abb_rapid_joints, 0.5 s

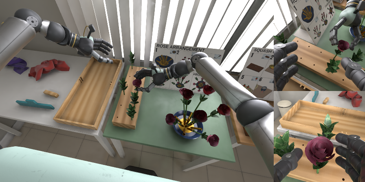R joints 58 18 -59 63 -67 22 105, 577 87 201, -16 87 -46, 96 25 14, 56, tips 0 -38 145, 23 35 147, 0 35 147, -23 35 147. L joints 59 62 -45 92 -66 21 143, 619 249 332, 31 -74 -59, -92 -40 1, 74, tips 0 47 145, 23 -45 147, 0 -45 147, -23 -45 146. Torso joints 780. Base. Camera 129 16 738, 59 11 -80, 18 -98 0
T_ROB_R: MoveAbsJ [58.4,18.0,-59.0,63.5,-66.7,22.2,104.5], vmax, fine, tool0;
T_ROB_R: g_MoveTo 56.0;
T_ROB_R: Set_thumb [0.0,-38.2,144.9];
T_ROB_R: Set_index [23.0,35.5,146.5];
T_ROB_R: Set_middle [0.0,35.5,146.5];
T_ROB_R: Set_ring [-23.0,35.5,146.5];
T_ROB_L: MoveAbsJ [58.5,61.8,-45.2,92.1,-65.6,21.5,143.1], vmax, fine, tool0;
T_ROB_L: g_MoveTo 74.3;
T_ROB_L: Set_thumb [0.0,46.9,145.1];
T_ROB_L: Set_index [23.0,-44.8,146.9];
T_ROB_L: Set_middle [0.0,-45.1,146.5];
T_ROB_L: Set_ring [-23.0,-44.6,146.4];
Set_torso [780.0];
Set_base [0.0,0.0,0.0];

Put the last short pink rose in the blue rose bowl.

T_ROB_R: MoveAbsJ [58.3,17.8,-59.0,63.4,-66.4,22.0,104.5], vmax, fine, tool0;
T_ROB_R: g_MoveTo 43.5;
T_ROB_R: Set_thumb [0.0,-29.3,144.9];
T_ROB_R: Set_index [23.0,26.2,146.6];
T_ROB_R: Set_middle [0.0,33.0,146.6];
T_ROB_R: Set_ring [-23.0,26.2,146.6];
T_ROB_L: MoveAbsJ [58.5,61.9,-45.2,92.1,-65.5,21.5,143.1], vmax, fine, tool0;
T_ROB_L: g_MoveTo 73.8;
T_ROB_L: Set_thumb [0.0,47.2,145.2];
T_ROB_L: Set_index [23.0,-45.2,146.9];
T_ROB_L: Set_middle [0.0,-44.8,146.5];
T_ROB_L: Set_ring [-23.0,-45.3,146.2];
Set_base [0.1,0.1,0.0];
